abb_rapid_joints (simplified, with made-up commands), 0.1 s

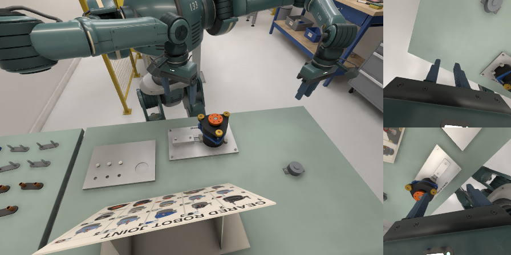R joints 109 32 -96 133 -75 82 156, 283 -78 228, 1 0 -100, -83 -56 -1, 90. L joints 114 64 -118 101 -81 82 -151, 449 352 187, -1 1 -100, -8 -100 -1, 33. Torso joints 457. Base. Camera 718 -253 605, -58 29 -76, 46 89 -1
T_ROB_R: MoveAbsJ [109.4,31.8,-95.9,132.9,-75.5,82.3,155.5], v10, fine, tool0;
T_ROB_R: g_MoveTo 90.2;
T_ROB_L: MoveAbsJ [113.8,63.8,-118.2,100.9,-81.2,82.3,-150.8], v10, fine, tool0;
T_ROB_L: g_MoveTo 33.3;
Set_torso [457.4];
Set_base [0.0,0.0,0.0];

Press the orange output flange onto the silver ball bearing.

Stop;
